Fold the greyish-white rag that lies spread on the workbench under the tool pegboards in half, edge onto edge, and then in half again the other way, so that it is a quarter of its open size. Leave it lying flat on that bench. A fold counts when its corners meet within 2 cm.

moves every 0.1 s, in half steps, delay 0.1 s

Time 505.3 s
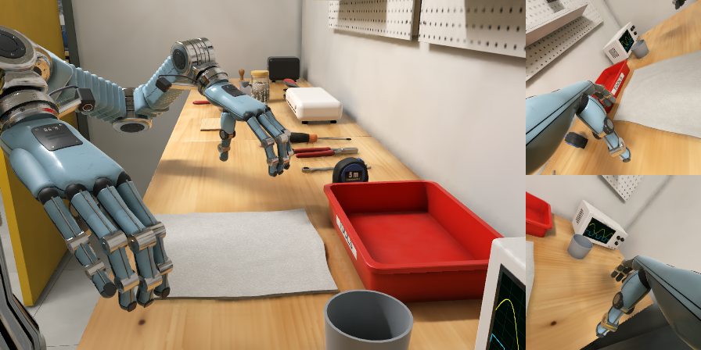C519 R459558354500600500575500434108t516523626i525655627m507655627r489656622l472656603e369494336 L490566463500600500425500566108t516477626i525345627m507345627r489344622l472344603e417556535

hold
Li499500500m500502500
Li497500500m499522502r500512503l500503502
Li494500500m498556491r499547501l502530515
Li493500500m500573472r500579478l507572508
Li494500500m502561455r501577450l509588473
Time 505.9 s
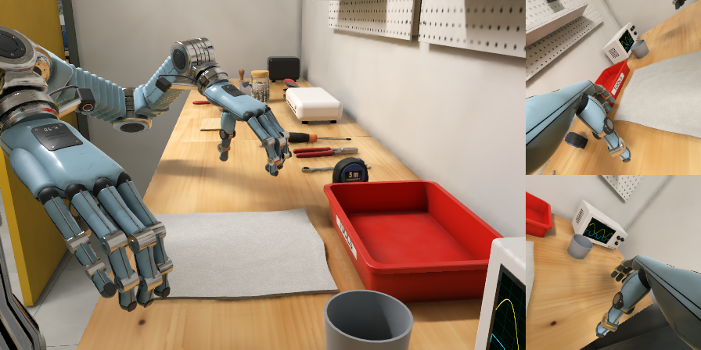C519 R459558354500600500575500434108t516523626i525655627m507655627r489656622l472656603e369494336 L490566463500600500425500566089t516477626i519345627m505398619r488391622l474377618e417556535

Lr501546452l505561449
Lm501511481r501514475l502525456
Lt500500499m500503494r501501496l501504480
Lt500501499r501501497l502500496
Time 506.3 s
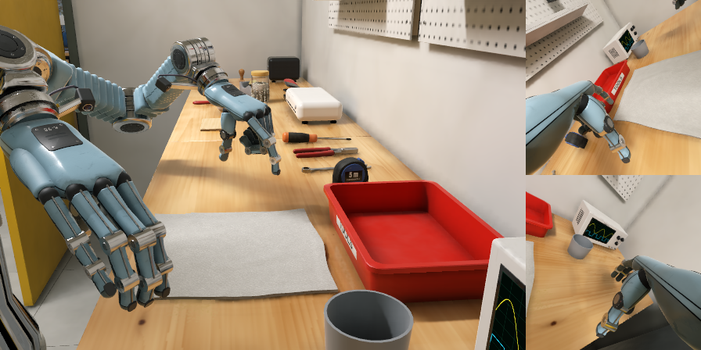C519 R459558354500600500575500434108t516523626i525655627m507655627r489656622l472656603e369494336 L490566463500600500425500566073t516477627i516345627m507430583r490436577l479440569e417556535

Rm500499500 Lt500501500r501501497l502500497
Ri498500500m499483502r500492502l500499501 Lt500503499l501500497
Ri494500500m498453495r499464503l502478513 Lr500501497
Ri492500500m500425471r500427484l506436512 Ll501500498
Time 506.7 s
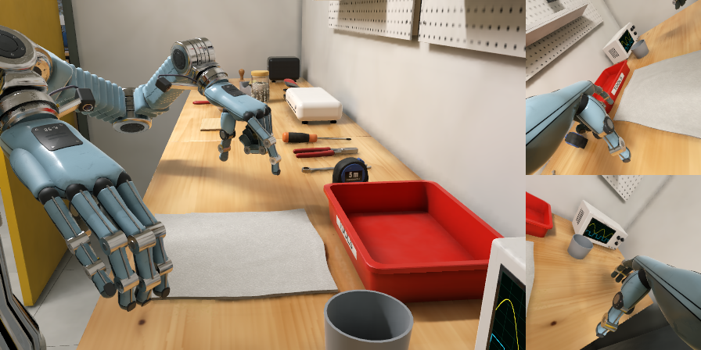C519 R459558354500600500575500434106t516523626i523655627m505636628r488644625l472651607e369494336 L490566463500600500425500566072t516476627i516345627m507431582r491437574l480440565e417556535

Rm501433455r501421460l509411482 Lt500501500r500500498l501500498
Rr501446449l505431451
Ri499500500m501488480r500478466l502469451
Rm501497493r501496489l501494475
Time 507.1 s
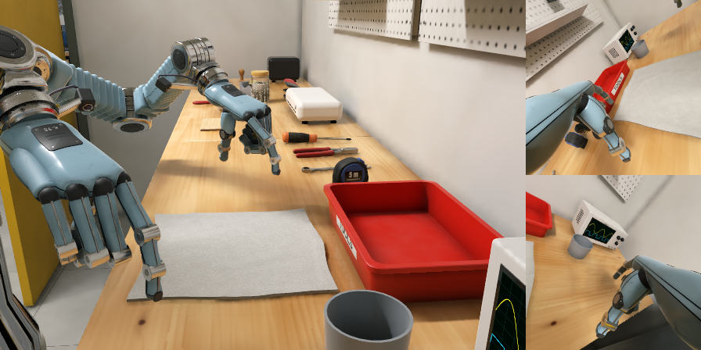C519 R459558354500600500575500434074t516522627i517655627m506570584r489565577l479561573e369494336 L490566463500600500425500566073t516477627i516345627m507431582r491437572l480440563e417556535

Rt500500499r501499497
R500498500r501500497l502500497 L500498500
R498488499r501499497l502500497e498494499 L498488499e499488502
R497472501t500498500r500499497e495484502 L497474501e498470506
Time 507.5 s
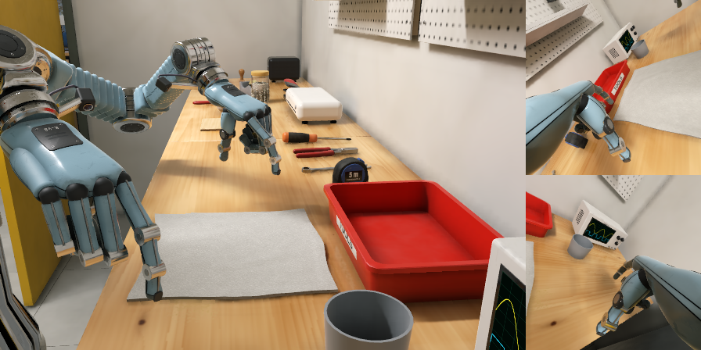C519 R459557354500600500575500434070t516525627i516655627m507569581r490564573l479561566e369494336 L491565463500600500425500566073t516477627i516345627m507431582r491437572l480440563e417555535

R497458501l501500497e494470504 L497460501e497456507
R497450501e493462506 L497452501e500450506
R500442500e491456507 L500444500e504444506
R498448499e493458506 L500446500e502446505
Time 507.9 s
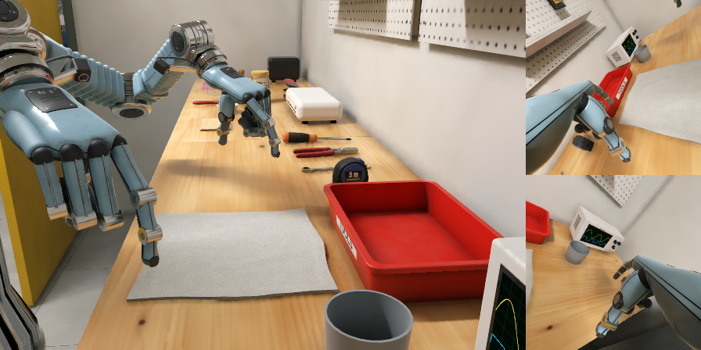C519 R459546354500600500575500434073t516523627i516655627m507569581r490563571l479561563e368486337 L490554463500600500425500566073t516477627i516345627m507431582r491437572l480440563e418544537

R498454499e493458506 L498452499e500452504
R501456498e493460506 L498454499e499454504
R501456498e495460507 L500454500e500454504
R500460500e496462505 L500460500e499456504
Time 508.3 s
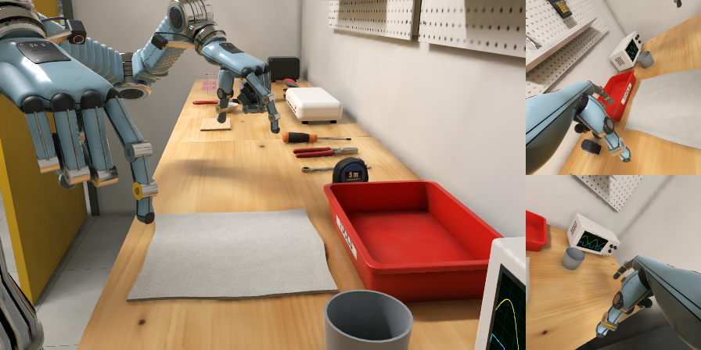C519 R459536354500600500575500434073t516523627i516655627m507569581r490563571l479561563e366477339 L490544463500600500425500566073t516477627i516345627m507431582r491437572l480440563e418533538

R499462502e496462505 L500462500e499458504
R500462500e496464505 L500462500e499458504
R498466499e497468503 L500464500e499460504
R498472499e497472503 L499472497e495464502
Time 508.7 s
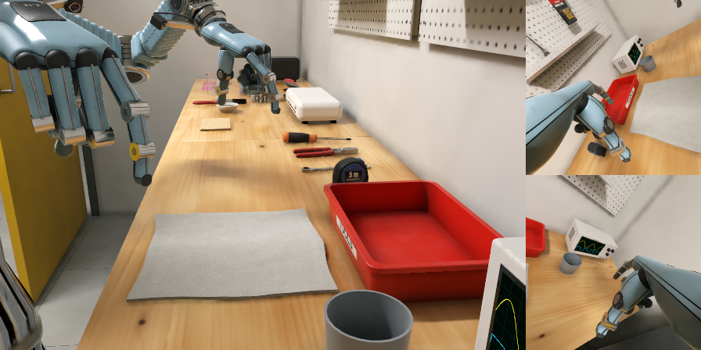C519 R459528354500600500575500434073t516523627i516655627m507569581r490563571l479561563e366469340 L490536463500600500425500566073t516477627i516345627m507431582r491437572l480440563e418523538

Re499482502 L499484497e495476502
R501498498 L500496500
hold
hold
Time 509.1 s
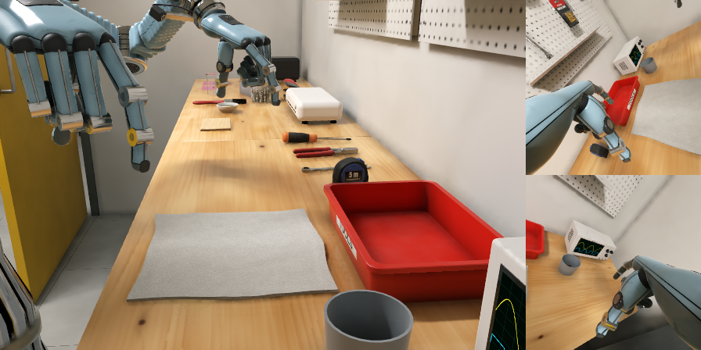C519 R459527354500600500575500434073t516523627i516655627m507569581r490563571l479561563e366467340 L491535463500600500425500566073t516477627i516345627m507431582r491437572l480440563e417521538

hold
hold
R498512510500492500500t500504501i500494500 L487508495500506500500t500495500i500506500
R498526521500482500500t500520501i500488500 L475520488500512500500t500491502i500512500
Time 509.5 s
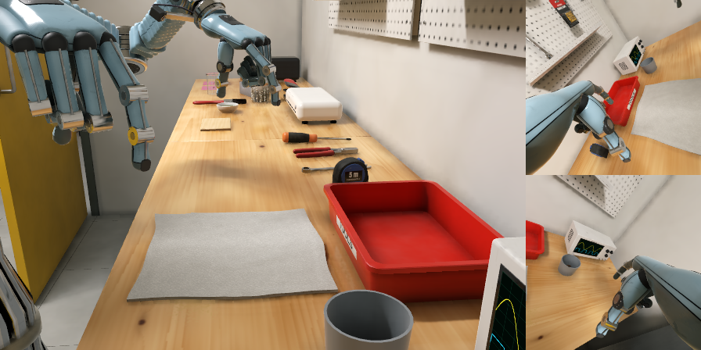C519 R459528355500600500577500436072t516523627i516654627m507569581r490563571l479561563e365467340 L490535463500600500426500567071t516476627i516346627m507431582r491437572l480440563e417521538

R496538531500472500500t500520501i500488500 L464530483500518500500t500490501i500512500
R497546535500466500500t500507499i500488500 L456534480500522500500t500490500i500512500
R498550538501466498500t500505499i500488500 L452538479500524500500t500487500i500512500
R500550539501466498500t500502500i500488500 L452538479500524500500i500512500
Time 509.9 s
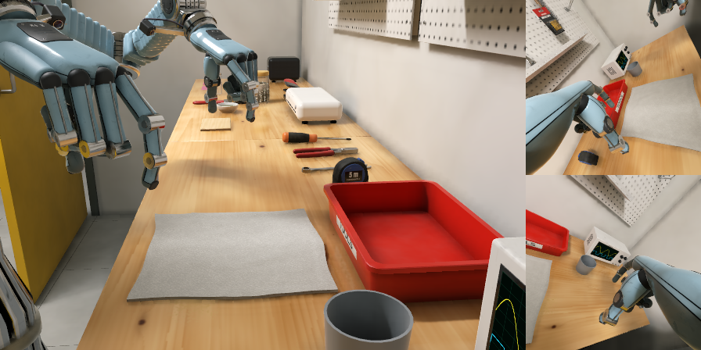C519 R459537362500600500589500455049t516538629i517638627m507569581r490563571l479561563e363473337 L481543459500600500437500578050t516463627i516362627m507431582r491437572l480440563e412525539

R499550540500464500500i499488500 L452538481500522500500t500494500i500512500
R499550540500464500500t500505499i499488500 L452538479500522500500i500512500
R497552540502464501500t500507500i500488500 L452538479499524502500t500496498i500512500
R498550538503466499500t500511500i501488500 L452538479499524502500t500494500i500512500
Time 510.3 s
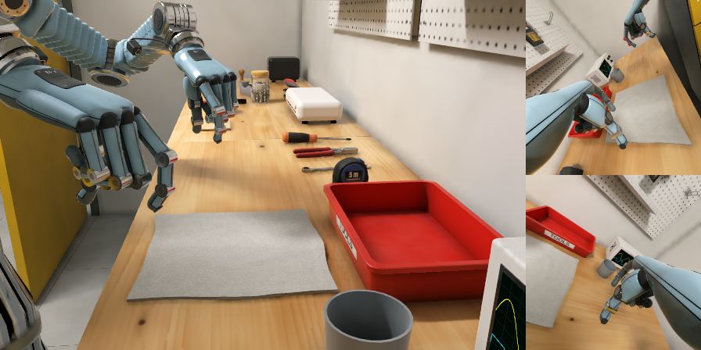C519 R459549371499600499598500481036t516543628i516622627m507569581r490563571l479561563e363479336 L470551454500600501452500587037t516457628i516378627m507431582r491437572l480440563e406528540

R498550538501466498500t500511500i501488500 L452540479500524500500t500488500i500512500
R498552538500464500500t500511499i500495500 L452540479500524500500t500488500i500505500
R500552539500464500500t499511499i499495500 L454542480499524502500t500488499i500505500
R500552539503466499500t499512499 L454546480499522502500t499488499
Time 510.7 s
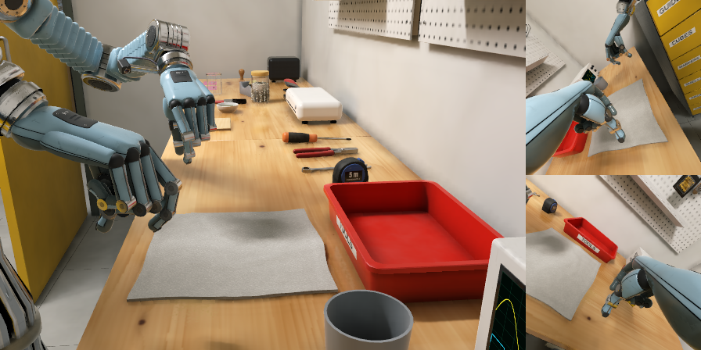C519 R459560380500600499600500508018t517556628i516612627m507570582r490563571l479561563e364485337 L460560450500600501468499595020t517445628i516388627m507430582r491437572l480440563e402531540

R499548534503470499500t499512499i500498500 L457546483498520499500t499488499
R499542530500474500500t499502500i501496500m500499498r500500499l501500498 L463542485498518499500t499499500i500503500m500501499r500500499l500499499
R499534525500478500500t499503499i501500500m500499500r500500501l501500500 L470536488500514500500t499500500i500503500m500502496r500500497l501500497
R499526519500482500500t499503499r500500501l501500500 L477528488500512500500t499496499i500501500m500501500r499500500l501500500
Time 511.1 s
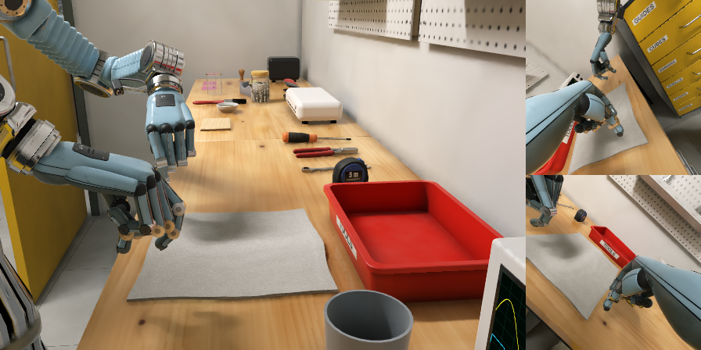C519 R459570387500600500596500528010t517563627i517609627m507570581r491563571l479561562e367488339 L452570446501600500481500598012t517439627i516391627m507430582r491437571l479439562e399534539

R498514510500490500500t499504499i500501500r500500501 L485514494t499496499i500499500
R499504504t499500500i500499500 L494504498t499495499
Rt499501500i500497500m500499498r500500498l501500498 Lt499500500i500501500r500499500
Rt499500500i499500500m500499500r499500500l501500500 Lt499499500i500503500m500501497r500499497l501500497
